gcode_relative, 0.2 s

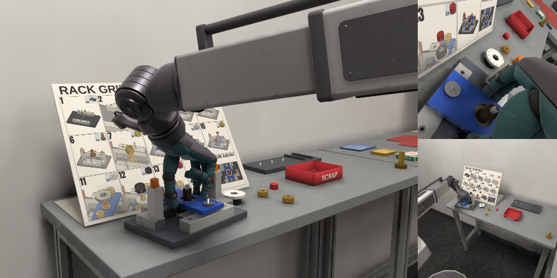R 700 26 53, 0 0 -100, 6 -100 0, 50, tips 15 15 122, 23 80 123, 6 80 123, -8 28 64, -17 31 57. Camera 165 490 280, 71 -69 -16, -70 -72 -1

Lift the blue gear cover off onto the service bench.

G91 G1 X0.4 Y0.5 Z5.4 A0.0 B0.0 C0.0 S35.1
